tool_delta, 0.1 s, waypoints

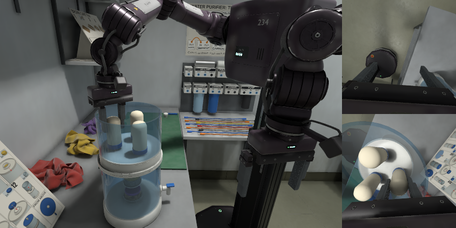R -161 247 521, 0 100 0, -79 0 -62, 41. L 211 276 319, 0 100 1, -98 0 -19, 110. Base. Camera 1322, 1 36 93, 100 -3 0

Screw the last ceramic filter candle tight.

R500500502500500528461 L500501500500500501500 B500500500
